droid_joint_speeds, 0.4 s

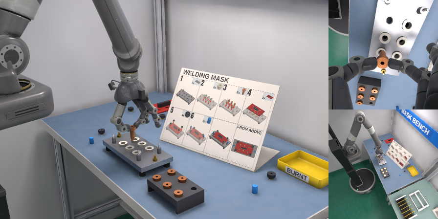R joints 0 28 -20 134 19 25 -52, 410 -121 132, -1 0 -100, 100 7 -1, 19, tips 0 -23 157, 30 95 176, 0 19 159, -30 95 176. Torso joints 892. Base. Camera -346 -1154 685, 62 70 -36, 74 -67 -3

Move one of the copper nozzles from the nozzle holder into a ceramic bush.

[-0.01, 0.16, 0.15, 0.02, 0.24, -0.21, 0.16, 0.98, 0.000, 0.000, 0.000, 0.000, 0.000, 0.000, 0.000, 0.000, 0.000, 0.000, 0.000, 0.000, 0.000, 0.000, 0.000, 0.000]
